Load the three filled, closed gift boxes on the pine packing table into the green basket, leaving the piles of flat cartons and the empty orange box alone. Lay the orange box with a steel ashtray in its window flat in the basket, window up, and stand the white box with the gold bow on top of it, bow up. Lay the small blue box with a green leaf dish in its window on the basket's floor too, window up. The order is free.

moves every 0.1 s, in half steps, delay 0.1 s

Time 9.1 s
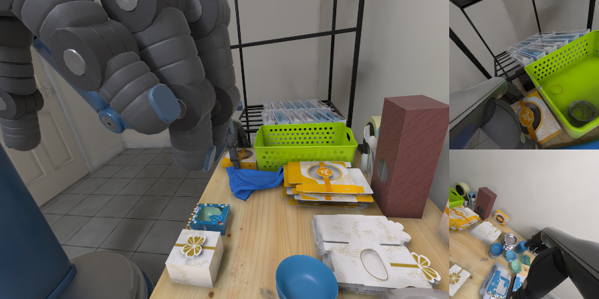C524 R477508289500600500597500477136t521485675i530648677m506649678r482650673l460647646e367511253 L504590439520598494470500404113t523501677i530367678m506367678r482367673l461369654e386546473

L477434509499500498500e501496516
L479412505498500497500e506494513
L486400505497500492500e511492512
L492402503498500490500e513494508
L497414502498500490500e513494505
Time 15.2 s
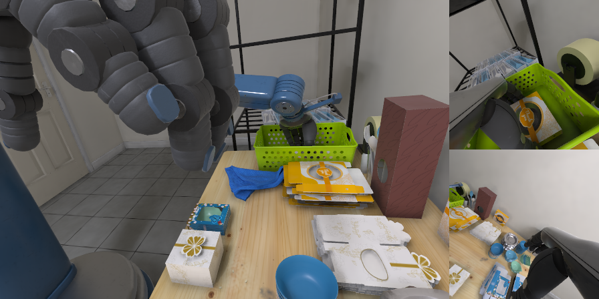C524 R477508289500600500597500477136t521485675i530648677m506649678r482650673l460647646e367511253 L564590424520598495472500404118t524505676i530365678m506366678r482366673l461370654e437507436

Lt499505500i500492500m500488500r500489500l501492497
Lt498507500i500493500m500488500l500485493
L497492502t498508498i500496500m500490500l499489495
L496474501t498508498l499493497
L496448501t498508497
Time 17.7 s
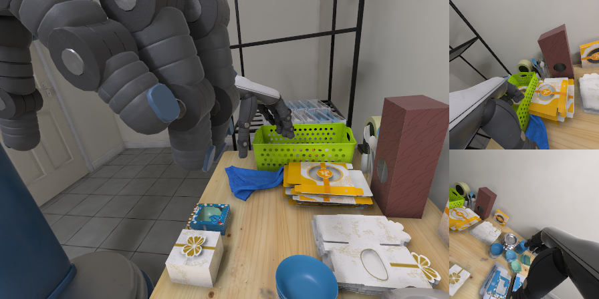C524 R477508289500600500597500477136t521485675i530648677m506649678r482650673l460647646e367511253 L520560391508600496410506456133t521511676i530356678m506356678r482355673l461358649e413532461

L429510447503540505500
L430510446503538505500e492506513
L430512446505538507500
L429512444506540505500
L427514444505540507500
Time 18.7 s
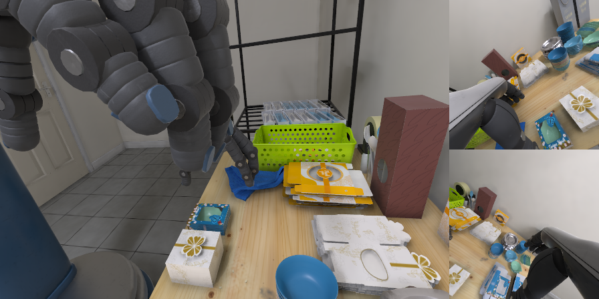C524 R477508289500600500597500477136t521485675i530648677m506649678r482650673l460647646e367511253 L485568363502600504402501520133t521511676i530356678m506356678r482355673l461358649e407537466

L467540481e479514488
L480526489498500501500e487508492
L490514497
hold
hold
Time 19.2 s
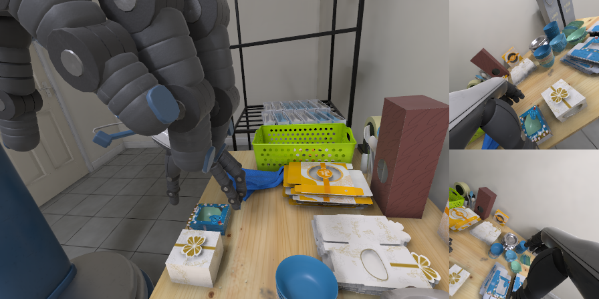C524 R477508289500600500597500477136t521485675i530648677m506649678r482650673l460647646e367511253 L478577358501600504403500523133t521511676i530356678m506356678r482355673l461358649e402539464

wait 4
L500498503
hold
hold
hold
L498518501t500497500i500503500m500503500r500502500l499503501
L498538501t500493500i500506500m500507500r500505500l500505502
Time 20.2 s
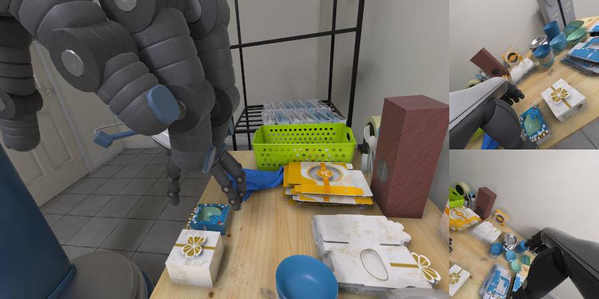C524 R477508289500600500597500477136t521485675i530648677m506649678r482650673l460647646e367511253 L478577358501600504403500523133t521511676i530356678m506356678r482355673l461358649e402539465

L497554502t500490500i500509500m500510500r500508500l500505502
L498552504t500495500i500505500m500506500r500510500l499501501
L497544502t500496500i500505500m500505500r500504500
L498534501t500496500i500502500m500501500r500504500
L498516501t500489501i500505501m500503500
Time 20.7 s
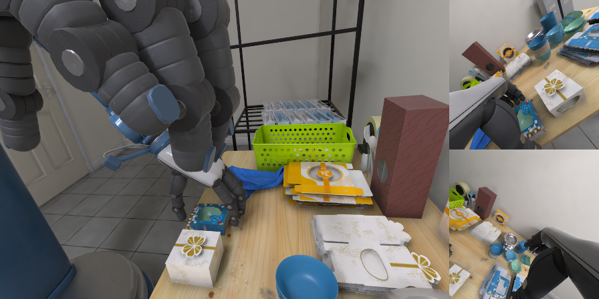C524 R477508289500600500597500477136t521485675i530648677m506649678r482650673l460647646e367511253 L478590358500600504403500523113t522501677i529366678m506366678r482365673l460366652e399541464

Lt500499500i501500500m500501500
Li500501500
Li500499499
hold
Lt500497500i500502500m500504500r500503500
Lt500495500i500506500m500505500r500505500l500502501
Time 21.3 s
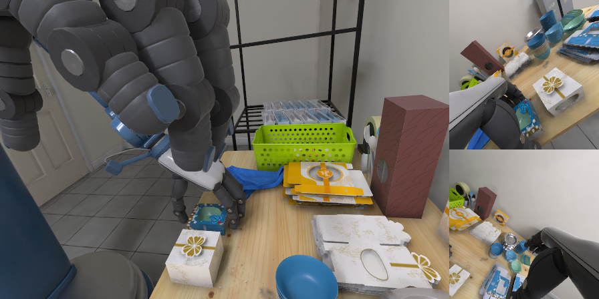C524 R477508289500600500597500477136t521485675i530648677m506649678r482650673l460647646e367511253 L478591358501600504403500523109t521499677i530368678m506367678r482367673l460365652e398542464

Lm500505500
Lt500495500i500505500m500505500r500505500
Lt500495500i500506500m500505500r500505500l501504501
Li500506500m500505500r500505500l501504502
Lt500496500i500505500m500505500r500505500l500502501
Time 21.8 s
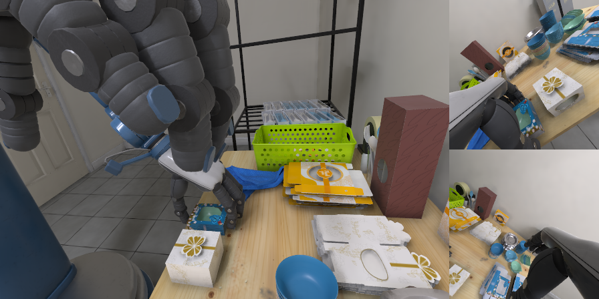C524 R477508289500600500597500477136t521485675i530648677m506649678r482650673l460647646e367511253 L478591358501600504403500523095t522492677i530376678m506375678r482374673l461368653e398542464

Lt500496500i500505500m500505500r500505500l500503501
Lt500496500i500505500m500505500r500505500l500507501
Lt500501500i500501500m500505500r500505500l500508501
Lt500493500i500503500m500501500r500505500l500508500
Lt500484500i500506500m500501500r500501500
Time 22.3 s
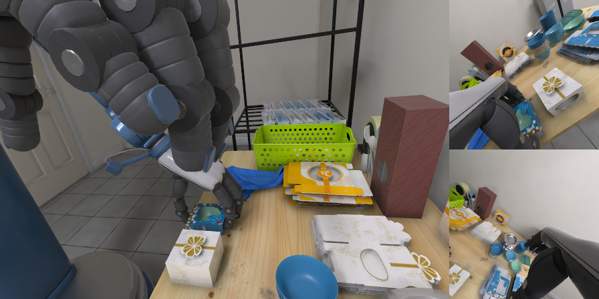C524 R477508289500600500597500477136t521485675i530648677m506649678r482650673l460647646e367511253 L478591358501600504403500523087t522490677i530381678m506381678r482381673l461377655e398542464

L498490501t501476499i500510500m500502500r500502500
L498476501t500478499m500504500
L501456502t500479498i500512499m500506499l500502500e519490499
L503438505i500513499m500507499e527486500
L507430510l500501500
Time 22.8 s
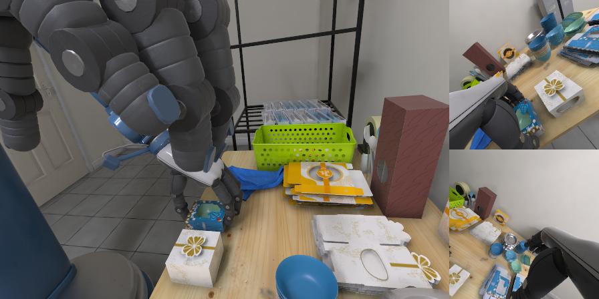C524 R477508289500600500597500477136t521485675i530648677m506649678r482650673l460647646e367511253 L478587358501600503403500523085t522487677i530381678m506380678r482381673l461383655e399541465

L509436513m500506499
L511450512
L508464511
L503478508
hold
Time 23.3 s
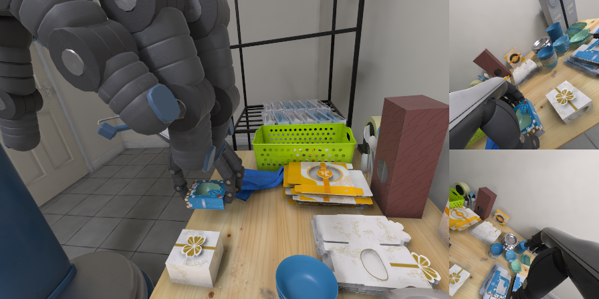C524 R477508289500600500597500477136t521485675i530648677m506649678r482650673l460647646e367511253 L481574360501600503403500523085t522487677i530382678m506381678r482381673l461384655e404538466

hold
hold
L507486510502494499500
L516476523500486497500
L528460537502476496500
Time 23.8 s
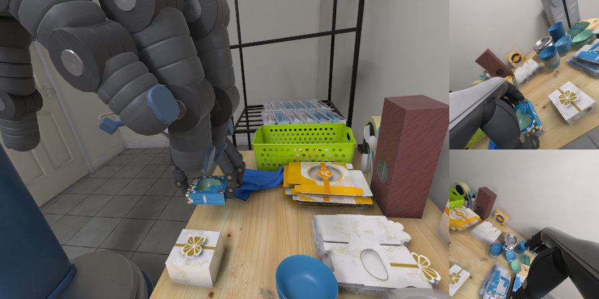C524 R477508289500600500597500477136t521485675i530648677m506649678r482650673l460647646e367511253 L482571362501600504402501520085t522487677i530382678m506381678r482381673l461384655e404538465

L536452548502468496500t499479498
L544442552504462495500
L549444556504460495500e529482479
L549452556505462494500
L550462560505462494500
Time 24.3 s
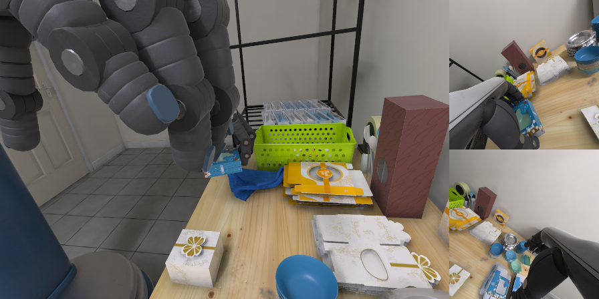C524 R477508289500600500597500477136t521485675i530648677m506649678r482650673l460647646e367511253 L492559374504600506401504490085t522487677i530382678m506381678r482381673l461384655e407536463

L549472563505460494500
L551480566505460494500
L553490568507460495500e525484487
L555496571507460495500e526482489
L556498573505460494500e525482490
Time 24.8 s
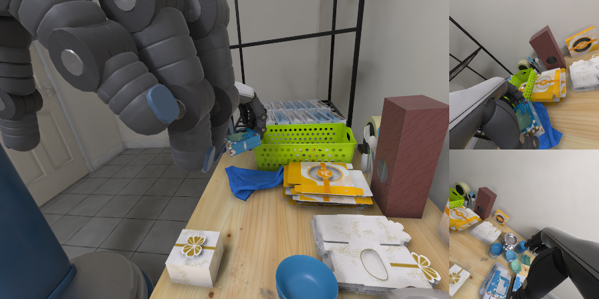C524 R477508289500600500597500477136t521485675i530648677m506649678r482650673l460647646e367511253 L505554390505599511410509458085t522487677i530382678m506381678r482381673l461384655e412533460

L559496574505462494500
L559494571505462494500
L558496569505460494500
L557498567504460492500
L557500567504460492500
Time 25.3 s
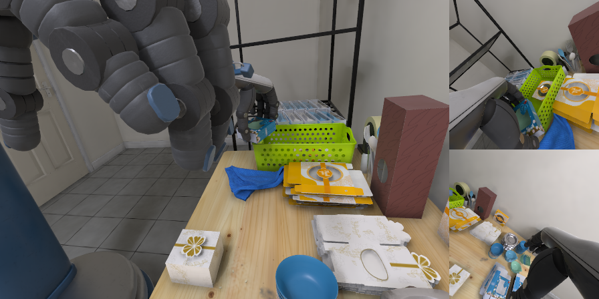C524 R477508289500600500597500477136t521485675i530648677m506649678r482650673l460647646e367511253 L520554407505599515430514430085t522487677i530382678m506381678r482381673l461384655e418529457

L558500569507460493500e540466477
L561500570507460493500e543458475
L564498570504462492500e547454472
L563498568504464492500
L551504562505468494500
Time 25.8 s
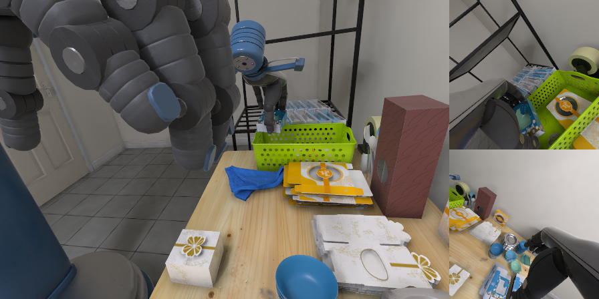C524 R477508289500600500597500477136t521485675i530648677m506649678r482650673l460647646e367511253 L536554424504598520458520411085t522487677i530382678m506381678r482381673l461384655e427521451

L537514550504476495500
L521522534502488496500
L512522521
L502514510
hold
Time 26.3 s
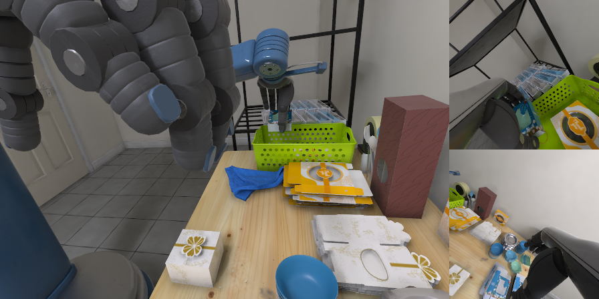C524 R477508289500600500597500477136t521485675i530648677m506649678r482650673l460647646e367511253 L543559434503597522471522407085t522487677i530382678m506381678r482381673l461384655e433515447

hold
L498498501
hold
L498508501
L498526501
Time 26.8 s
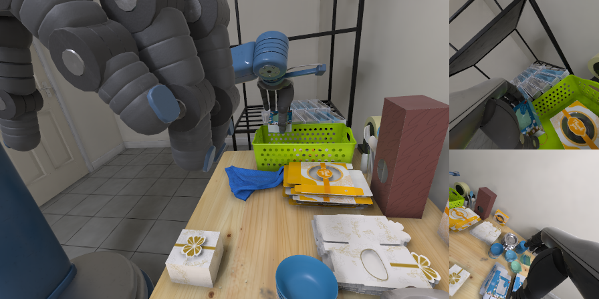C524 R477508289500600500597500477136t521485675i530648677m506649678r482650673l460647646e367511253 L543559434503597523471523407085t522487677i530382678m506381678r482381673l461384655e432515448

L498552504500498500500
L500572503
L498582501
L499582498
L499570498
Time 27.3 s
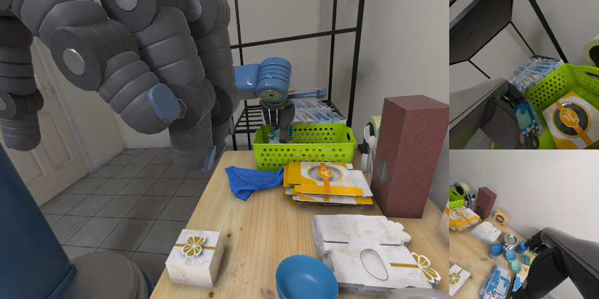C524 R477508289500600500597500477136t521485675i530648677m506649678r482650673l460647646e367511253 L544575434502597523472522407085t522487677i530382678m506381678r482381673l461384655e431516444

L498554497
L494536499499500498500
L494526502496500498500
L496520501491500501500t501478498m500507499l500501500
L494518499483500504500
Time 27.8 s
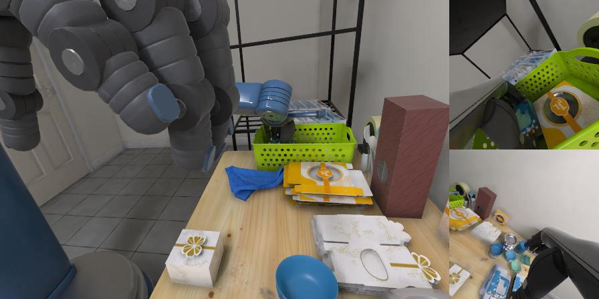C524 R477508289500600500597500477136t521485675i530648677m506649678r482650673l460647646e367511253 L544586433503598521472521406084t522487676i530382678m506381678r482381673l461384655e430516440

L495520496479500508500
L493520493477500506500
L493518493480500507500i500514499r501503499l500501500
L491514494486500505500e505496504
L492510496492500503500e507494503
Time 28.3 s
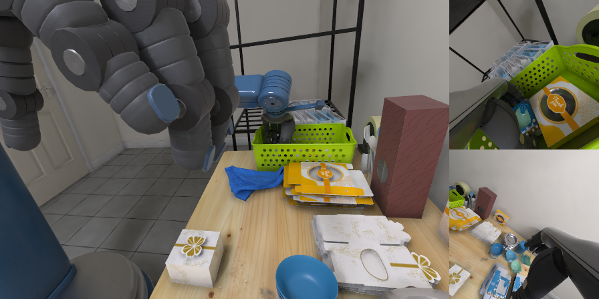C524 R477508289500600500597500477136t521485675i530648677m506649678r482650673l460647646e367511253 L543589431497600503472502404084t522486676i530380678m506380678r482380673l461385655e430517443

hold
hold
hold
L494510499t500479499r500503500
L493512500t500486500i500509500m500504500r500500501l500497501
